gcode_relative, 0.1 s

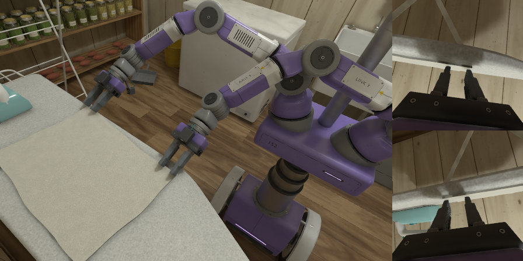R 450 -690 905, 86 -7 -50, 8 100 0, 33. L 480 -323 905, 86 -7 -50, 8 100 0, 33. Camera 780 -94 1435, -62 -33 -71, -57 82 11

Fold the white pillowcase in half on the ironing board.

T1 G91 G1 X-0.4 Y-0.4 Z-2.4
T2 G91 G1 X-0.2 Y0.0 Z-2.8
